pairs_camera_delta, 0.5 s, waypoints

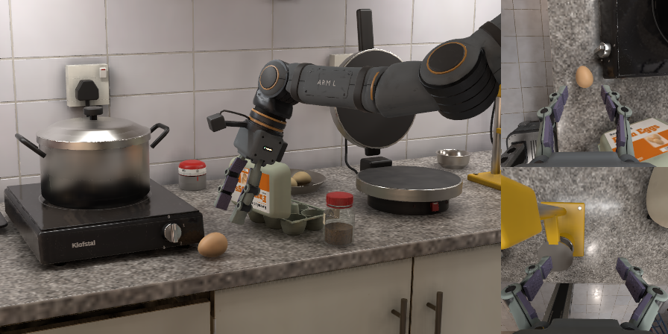R 671 -131 1903, 0 98 22, 90 -9 42, 106. L -33 68 1420, -38 91 14, -40 -30 87, 60. Camera 467, 0 -98 -22

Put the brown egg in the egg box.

R: position x=+0 y=+0 z=+0 rotation rx=+0.0 ry=+0.0 rz=+0.1 | L: position x=-23 y=+58 z=+10 rotation rx=+0.3 ry=-0.1 rz=+0.3 grip=-3
